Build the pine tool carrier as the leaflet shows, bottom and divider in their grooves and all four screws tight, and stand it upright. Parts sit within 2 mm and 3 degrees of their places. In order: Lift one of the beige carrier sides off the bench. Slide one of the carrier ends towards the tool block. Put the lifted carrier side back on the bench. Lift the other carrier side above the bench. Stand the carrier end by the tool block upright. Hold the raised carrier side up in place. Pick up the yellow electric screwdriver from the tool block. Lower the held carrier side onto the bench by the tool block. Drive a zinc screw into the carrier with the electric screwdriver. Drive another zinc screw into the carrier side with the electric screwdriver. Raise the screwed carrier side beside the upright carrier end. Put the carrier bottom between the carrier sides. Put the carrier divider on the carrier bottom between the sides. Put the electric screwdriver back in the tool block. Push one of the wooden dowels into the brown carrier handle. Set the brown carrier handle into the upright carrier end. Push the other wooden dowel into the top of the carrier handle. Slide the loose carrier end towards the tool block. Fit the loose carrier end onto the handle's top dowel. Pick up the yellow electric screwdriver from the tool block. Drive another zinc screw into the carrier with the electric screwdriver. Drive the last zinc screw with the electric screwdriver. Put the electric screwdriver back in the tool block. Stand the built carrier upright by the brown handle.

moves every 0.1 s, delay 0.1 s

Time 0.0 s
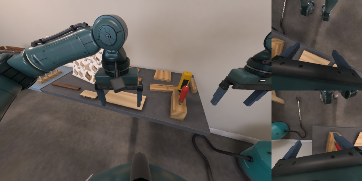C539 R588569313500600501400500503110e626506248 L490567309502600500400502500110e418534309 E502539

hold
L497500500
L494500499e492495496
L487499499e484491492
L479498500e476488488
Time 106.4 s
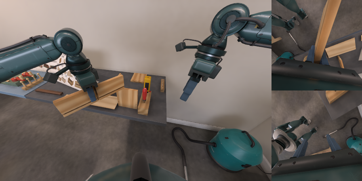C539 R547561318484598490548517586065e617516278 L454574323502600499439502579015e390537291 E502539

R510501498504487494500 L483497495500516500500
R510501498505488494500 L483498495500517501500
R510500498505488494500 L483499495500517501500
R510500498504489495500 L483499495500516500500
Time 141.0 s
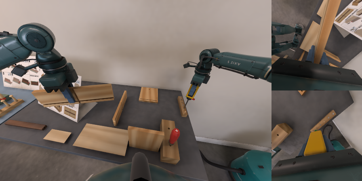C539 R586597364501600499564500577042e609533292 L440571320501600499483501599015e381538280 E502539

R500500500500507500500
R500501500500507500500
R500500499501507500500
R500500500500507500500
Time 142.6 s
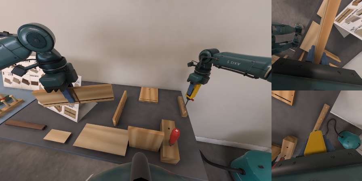C539 R586597363501600499590500544042e609533292 L440571320501600499483501599015e381538280 E502539

R500500500500507500500
R500500500500507500500
R500500500500507500500
R500500500500507500500
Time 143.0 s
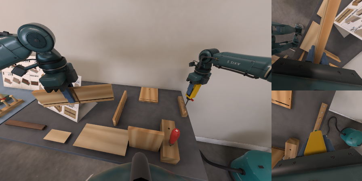C539 R586597363501600499594500535042e609533292 L440571320501600499483501599015e381538280 E502539

R500500500500507500500
R500500500500507500500
R500500500500505500500
hold
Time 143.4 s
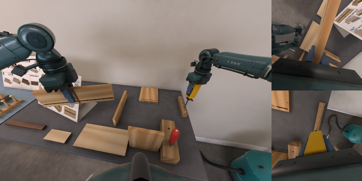C539 R587597363500600499597500525042e609532292 L440571320501600499483501599015e381538280 E502539

hold
hold
R500501500
R500502500
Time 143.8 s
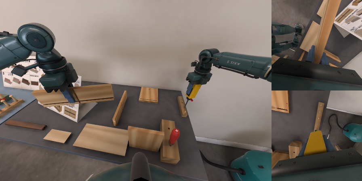C539 R587597363500600499597500524042e609532292 L440571320501600499483501599015e381538280 E502539

hold
hold
hold
hold
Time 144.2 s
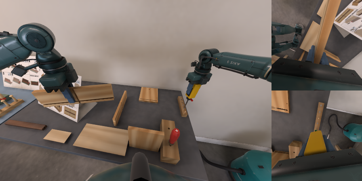C539 R587597363500600499597500524042e609533292 L440571320501600499483501599015e381538280 E502539

hold
hold
R500503500
hold
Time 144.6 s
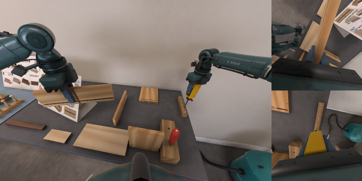C539 R587597363500600499597500524042e609532292 L440571320501600499483501599015e381538280 E502539

hold
R501502500
hold
hold
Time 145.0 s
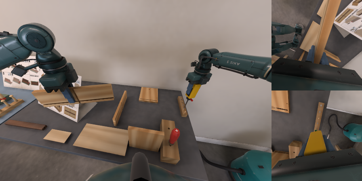C539 R587597363500600499597500524042e609533292 L440571320501600499483501599015e381538280 E502539

hold
R500503500
hold
hold
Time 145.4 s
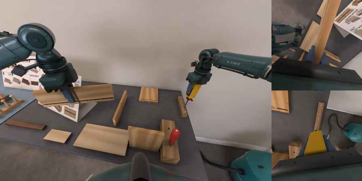C539 R587597364500600499597500524042e609533292 L440571320501600499483501599015e381538280 E502539

R501502500
R501501500
R500500500
R500499500
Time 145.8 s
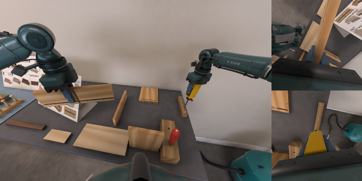C539 R587597363500600499597500524042e609532292 L440571320501600499483501599015e381538280 E502539

hold
hold
R500499500
R500498500
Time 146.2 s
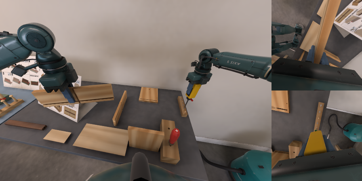C539 R587597363500600498597500524042e609532292 L440571319501600499483501599015e381538280 E502539

hold
hold
R500499500
hold
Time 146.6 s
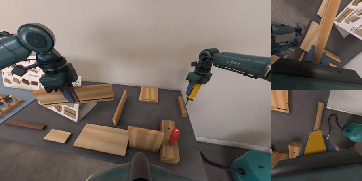C539 R587596363500600498597500524042e609532292 L440571319501600499483501599015e381538280 E502539

R500500500
hold
R500500500
hold
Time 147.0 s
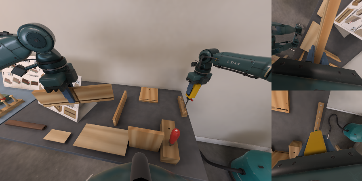C539 R587597363500600499597500524042e609533292 L440571320501600499483501599015e381538280 E502539

hold
hold
hold
R500499500
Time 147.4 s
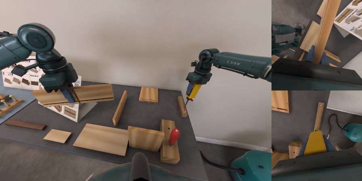C539 R587597363500600498597500524042e609533292 L440571320501600499483501599015e381538280 E502539

hold
hold
hold
hold
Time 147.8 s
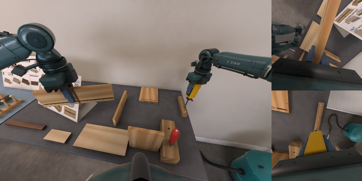C539 R587597363500600498597500524042e609532292 L440571319501600499483501599015e381538280 E502539

hold
hold
R500498499
hold
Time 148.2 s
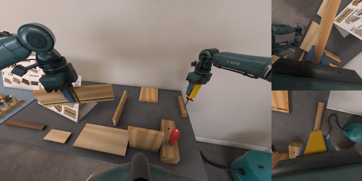C539 R587597363500600499597500524042e609532292 L440571319501600499483501599015e381538280 E502539

hold
hold
hold
hold
hold
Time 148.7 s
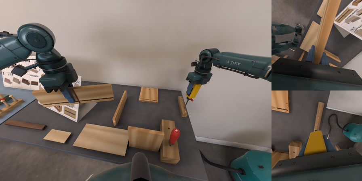C539 R587596363500600499597500524042e609532291 L440571319501600499483501599015e381538280 E502539

hold
hold
hold
hold
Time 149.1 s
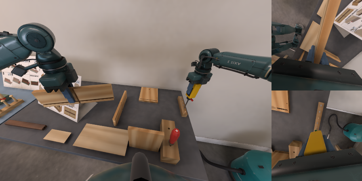C539 R587596363500600499597500524042e609532291 L440571319501600499483501599015e381538280 E502539

hold
hold
R499498500
R499497500
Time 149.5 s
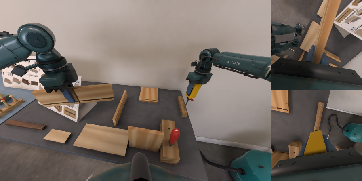C539 R587596363500600499597500524042e609532291 L440571319501600499483501599015e381538280 E502539

R500496500
R500496500
hold
R500497500
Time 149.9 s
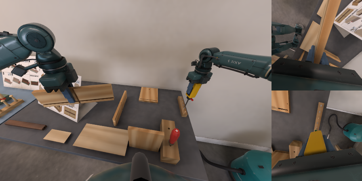C539 R587595363500600499597500524042e609532291 L440571319501600499483501599015e381538280 E502539

R500497500
R500496500
hold
R500497499
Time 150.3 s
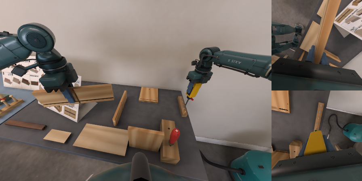C539 R587595363500600499597500524042e609532291 L440571319501600499483501599015e381538280 E502539

R500497499
R500497500
R500497500
R500497500
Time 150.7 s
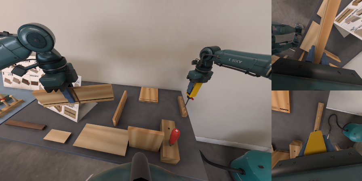C539 R587594363500600499597500524042e609531291 L440571319501600499483501599015e381538280 E502539

R500496499
hold
R500497500
R500497500
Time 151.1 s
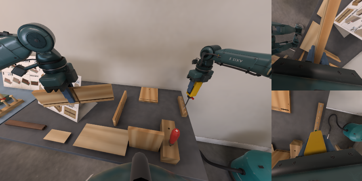C539 R587593363500600499597500524042e609531291 L440571319501600499483501599015e381538280 E502539

R499497500
R499497500
R500497500
R500497500
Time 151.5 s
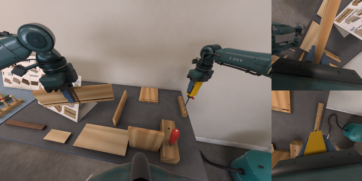C539 R586592363500600499597500524042e609531291 L440571319501600499483501599015e381538280 E502539

R500497500
R500497500
hold
hold
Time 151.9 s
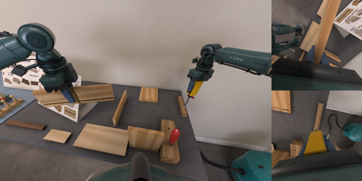C539 R587592363500600499597500524042e609530291 L440571319501600499483501599015e381538280 E502539

hold
hold
hold
hold
